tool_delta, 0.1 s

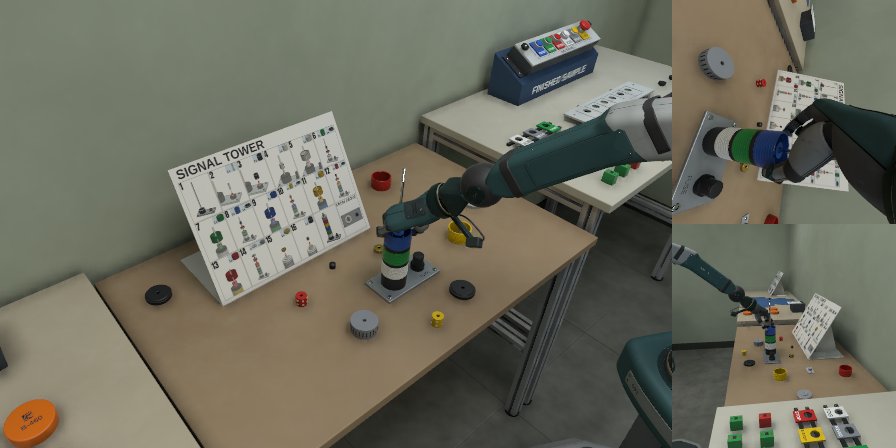R 128 678 863, -6 82 57, -100 0 -10, 34, tips 15 12 124, 15 76 125, 6 45 63. Base. Camera 827, 0 61 80, 100 -1 0

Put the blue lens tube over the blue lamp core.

R501500501500500500484t501516498i502484497m500500501 B500500500
